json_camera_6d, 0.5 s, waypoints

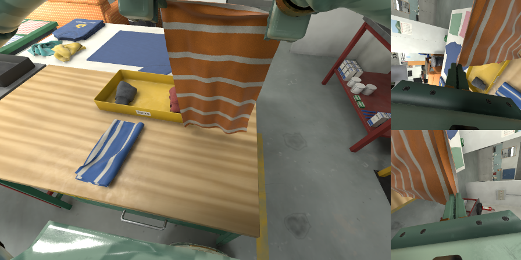R 155 -224 325, 16 -35 92, 11 -92 -37, 2. L -71 -268 343, 16 -35 92, -9 92 37, 2. Base. Head 10 52. Camera 1405, 0 -62 -79
{"right": {"position": [0.155, -0.224, 0.325], "rotation": [-0.981, -0.158, 0.113, 0.106, -0.922, -0.372], "gripper": 0.002}, "left": {"position": [-0.071, -0.268, 0.343], "rotation": [0.983, 0.143, -0.119, -0.090, 0.925, 0.369], "gripper": 0.002}, "base": [0.000, 0.000, 0.000], "head": [0.173, 0.907]}

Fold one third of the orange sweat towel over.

{"right": {"position": [0.155, -0.198, 0.343], "rotation": [-0.980, -0.157, 0.121, 0.116, -0.948, -0.295], "gripper": 0.000}, "left": {"position": [-0.076, -0.244, 0.356], "rotation": [0.984, 0.137, -0.117, -0.098, 0.952, 0.289], "gripper": 0.000}, "base": [0.000, 0.000, 0.000], "head": [0.173, 0.907]}
